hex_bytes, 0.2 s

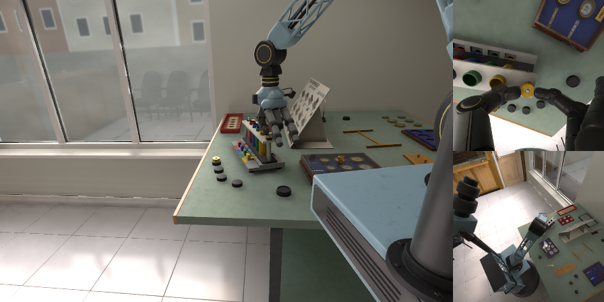R 142 300 879, 0 100 0, 33 0 -95, 22, tips 0 -26 158, 30 125 157, 0 20 160, -30 125 157. Base. Camera 441, -2 38 93, 100 5 0

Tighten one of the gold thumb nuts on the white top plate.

7FA8018088007FCBF4F4480081B7FF8007CA8358007E28028007C782E800800800
